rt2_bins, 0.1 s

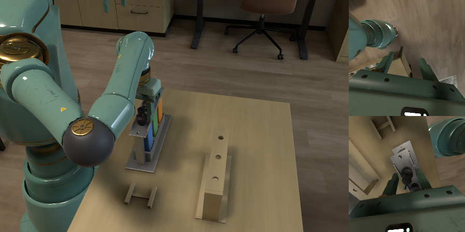R 339 -262 173, 0 0 -100, -80 60 0, 47. L 331 236 293, -7 11 -99, 86 51 0, 68. Base. Camera 265 -966 776, 18 73 -66, 97 -24 0

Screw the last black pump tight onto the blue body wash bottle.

0 128 128 137 128 128 154 147 128 128 128 128 128 128 97 128 128 128
